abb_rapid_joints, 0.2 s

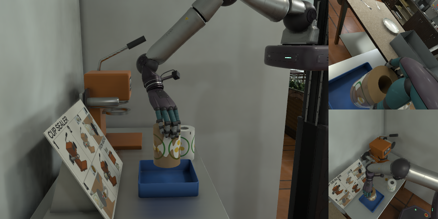R joints -11 78 -23 60 -116 -72 40, 600 101 191, 1 0 -100, -28 96 0, 82, tips 14 -2 125, 21 95 125, 5 95 125, -12 88 122, -27 89 109. Torso joints 911. Base. Camera 836 1015 476, -23 -95 -22, -97 24 0
MoveAbsJ [-11.2,78.1,-22.9,60.4,-116.1,-71.7,39.8], vmax, fine, tool0;
g_MoveTo 82.4;
Set_thumb [13.5,-2.3,124.6];
Set_index [21.3,95.0,125.1];
Set_middle [4.6,95.0,125.3];
Set_ring [-12.4,87.7,121.6];
Set_little [-27.1,88.6,109.3];
Set_torso [911.5];
Set_base [0.0,0.0,0.0];

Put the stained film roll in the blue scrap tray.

MoveAbsJ [-11.2,78.8,-22.8,59.6,-116.0,-72.0,40.3], vmax, fine, tool0;
g_MoveTo 67.8;
Set_thumb [15.5,61.0,114.8];
Set_index [20.0,54.9,120.6];
Set_middle [3.9,69.7,121.6];
Set_ring [-10.9,80.1,121.0];
Set_little [-27.1,88.4,109.3];
